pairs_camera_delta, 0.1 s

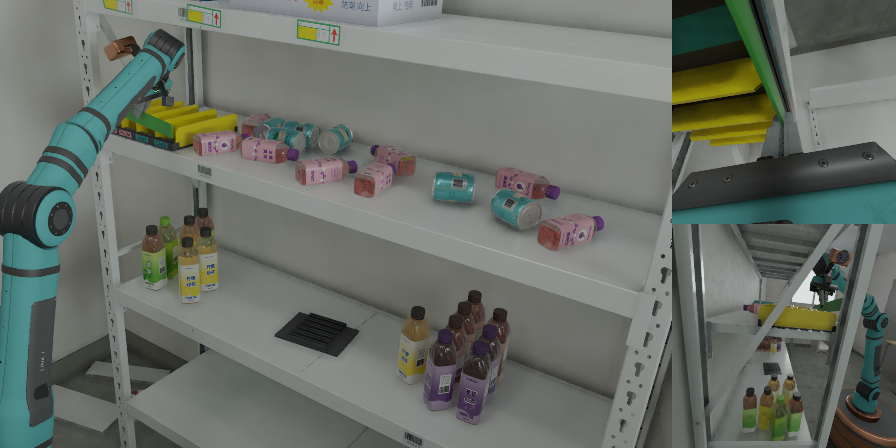R -530 -300 1761, -48 57 67, -57 38 -73, 3. Base. Camera 1043, 5 -92 -40

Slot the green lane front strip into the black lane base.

position x=+3 y=-1 z=+4 rotation rx=+0.1 ry=+0.0 rz=+0.0 grip=-3 | base forward=+0 left=+0 turn_left=+0.0
